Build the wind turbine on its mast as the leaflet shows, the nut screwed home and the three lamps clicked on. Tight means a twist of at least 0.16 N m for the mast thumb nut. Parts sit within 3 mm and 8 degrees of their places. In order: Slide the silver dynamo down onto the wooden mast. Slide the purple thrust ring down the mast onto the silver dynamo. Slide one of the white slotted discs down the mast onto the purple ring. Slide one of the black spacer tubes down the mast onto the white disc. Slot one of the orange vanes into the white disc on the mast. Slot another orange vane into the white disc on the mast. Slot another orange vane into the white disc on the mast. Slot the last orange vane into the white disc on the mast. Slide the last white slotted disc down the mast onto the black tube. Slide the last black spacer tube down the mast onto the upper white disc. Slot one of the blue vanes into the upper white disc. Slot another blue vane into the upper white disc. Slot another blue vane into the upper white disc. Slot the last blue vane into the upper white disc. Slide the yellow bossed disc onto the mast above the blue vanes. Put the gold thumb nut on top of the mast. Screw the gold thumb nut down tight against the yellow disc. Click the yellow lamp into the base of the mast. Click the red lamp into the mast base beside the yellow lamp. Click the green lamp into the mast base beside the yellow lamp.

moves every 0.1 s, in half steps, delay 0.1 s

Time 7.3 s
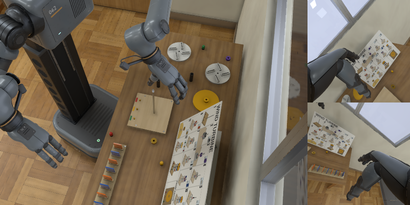C560 R417730343500600501582501443096t517487622i529606623m506607625r482607621e344746387 L509734397499600501418499557096t517513622i529394623m506393625r482397622e507685497

Lr504558453
Lr502533450
hold
Lr500500490
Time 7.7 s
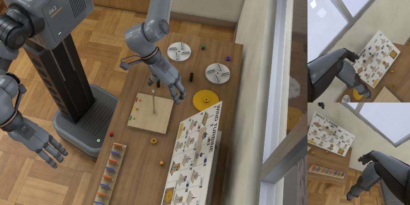C560 R417730343500600501582501443096t517487622i529606623m506607625r482607621e344746387 L509734397499600501418499557096t517513622i529394623m506393625r487460573e507685497

Lr500500497
hold
L494504499499500504500
L485512495494498511500
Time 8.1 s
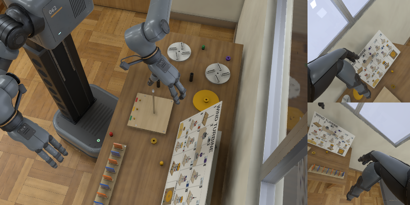C560 R417730343500600501582501443096t517487622i529606623m506607625r482607621e344746387 L508734397498600501418498557096t517513622i529394623m506393625r487460567e507685497

L472520491488494521500
L457526490484492532500
L447530488479488541500e511534512
L436528486477484551500e511542514
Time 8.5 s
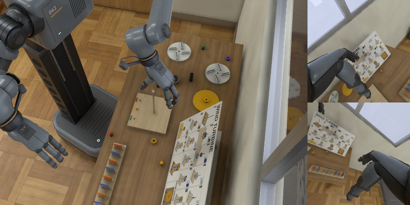C560 R417730343500600501582501443096t517487622i529606623m506607625r482607621e344747387 L499740394477597489417486553096t517513622i529394623m506393625r487460567e509691498

L426524484473480562500e512552520
L419514483471474573500e513562524
L420502485474466585500e509574527
L426486486474460595500e506580531
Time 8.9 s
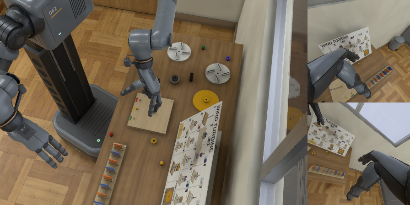C560 R417730343500600501582501443096t517487622i529606623m506607625r482607621e344746387 L480742390437568464423452543096t517513622i529394623m506393625r487460567e511704503

L437472490476454605500e504580542
L456458494482448616500
L484446499485446623500
L513442506489442633500e483594558
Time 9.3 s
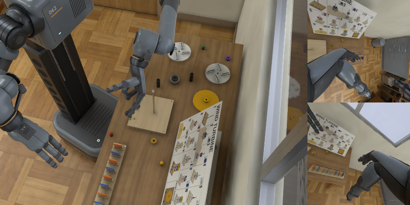C560 R417730343500600501582501443096t517487622i529606623m506607625r482607621e344747387 L469731387428500431470410531096t517513622i529394623m506393625r487460567e510722512

L546446516495442640500
L577458528498442645500
L602476541500444649500
L623500554502444655500
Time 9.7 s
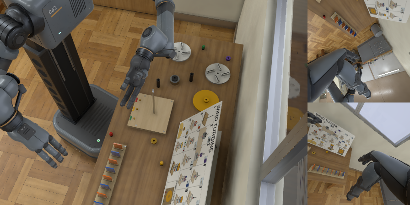C560 R417730343500600501582501443096t517487622i529606623m506607625r482607621e344746387 L486720391494454411552423536096t517513622i529394623m506393625r487460567e504740526

L633528568500446655500
L634554582498448655500
L629580597493448654500
L615600608490448649500
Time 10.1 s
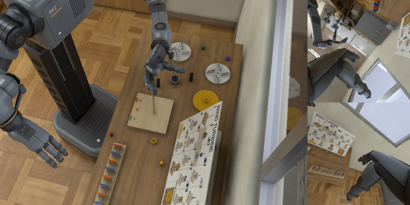C560 R417730343500600501582501443096t517487622i529606623m506607625r482607621e344746387 L518731408564493424577507564096t517513622i529394623m506393625r487460567e492754543

L596616618487446643500
L575624624486446635500e420536571
L553628626482444628500e422524568
L535626626482444618500e423516564
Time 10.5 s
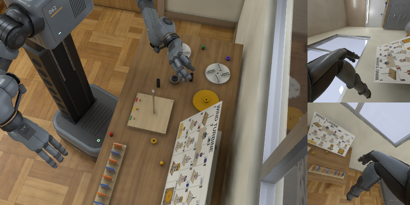C560 R417730343500600501582501443096t517487622i529606623m506607625r482607621e344746387 L536760435563558448507563578096t517513622i529394623m506393625r487460567e476761559

L516620623483444609500e426510557
L501612618485444599500e431504552
L487602611487446588500e436498547
L478588598488450576500e443492542
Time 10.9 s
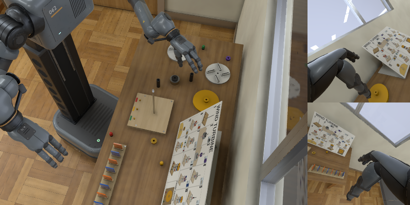C560 R417730343500600501582501443096t517487622i529606623m506607625r482607621e344747387 L535786461525587457434548558096t517513622i529394623m506393625r487460567e461762570

L474574589490454565500e450490534
L473562579495460556500e457490529
L472550565497466545500e464490523
L475540552497472535500e473490519
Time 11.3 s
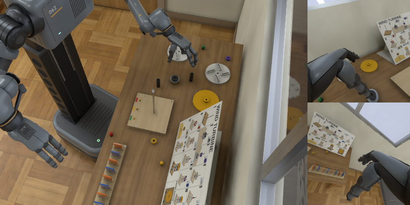C560 R417730343500600501582501443096t517487622i529606623m506607625r482607621e344746387 L528800478500589455406515531096t517513622i529394623m506393625r487460567e452759577

L481528536499480525500e482492514
L488518523499486516500e489496508
L496508511500494508500e496498503
L498502502
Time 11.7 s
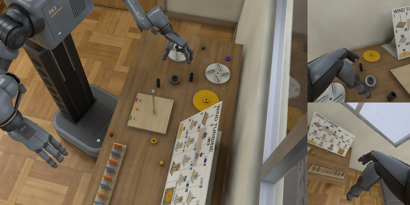C560 R417730343500600501582501443096t517487622i529606623m506607625r482607621e344747387 L525804483493588453402503520096t517513622i529394623m506393625r487460567e449758579

hold
hold
hold
L500516500t500495502i499505501m500506500
L500534500t500489502i499511501m500511500
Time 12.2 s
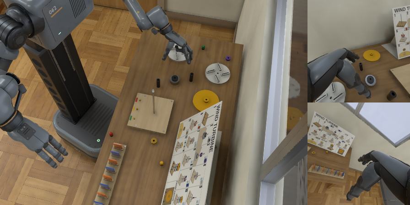C560 R417730343500600501582501443096t517487622i529606623m506607625r482607621e344747387 L524804483493588454402503520096t517513622i529394624m506393625r487460567e448759579

L500552500t500489501i499511501m500512500
L500558502t500489500i499512500m500512500
L500550502500498500500t500494500i500505500m500505500
L500536500t500495500i500504500m500505500
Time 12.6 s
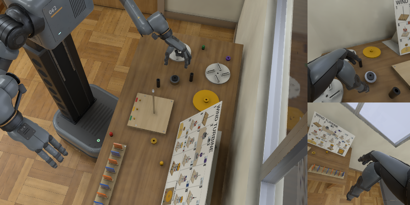C560 R417730343500600501582501443096t517487622i529606623m506607625r482607621e344747387 L524815484493588454402502520073t517499624i528410625m506408625r487460567e446762576

L500520498t500494500r500500499
Lt500486500i500506500m500507499r500500498
Lt500497500i500501500m500502500r500499500
Lt500503500m500499500r500500501
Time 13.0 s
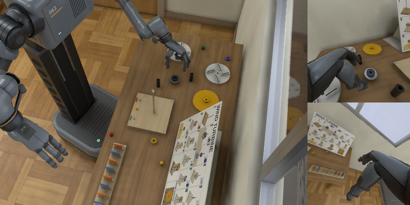C560 R417730343500600501582501443096t517487622i529606623m506607625r482607621e344747387 L524819483493588454402502520058t517489624i527414625m506414624r487460566e445763574

L500500500r500500501
L498508492
L497518482
L495526473
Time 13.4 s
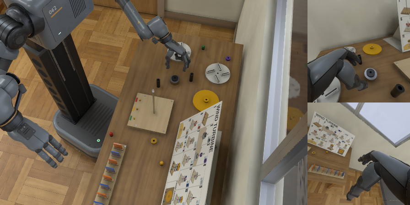C560 R417730344500600501582501443096t517487622i529606623m506607625r482607621e344747387 L524820482493588454402503520065t517494624i527412625m506412624r487460567e445764573

L494530469
L493530467
L494528471e503514473
L496524480e502510481
